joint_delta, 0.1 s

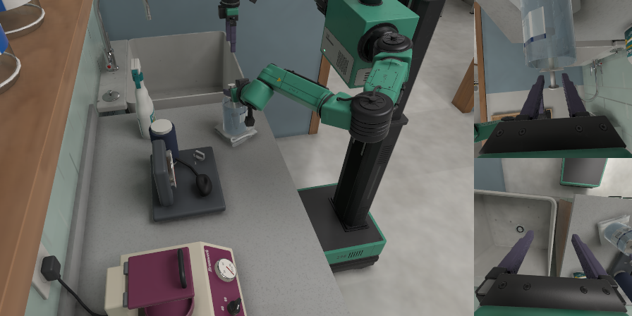R joints 127 65 -120 98 -75 92 -151, 419 -251 201, 0 -1 -100, 0 100 -1, 78. L joints 79 58 -87 118 120 -33 -44, 460 -11 158, 13 -87 -47, 99 14 0, 35. Torso joints 784. Camera 645 971 812, -14 -71 -69, -98 20 0

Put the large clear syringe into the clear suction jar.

L502501501502500499503523
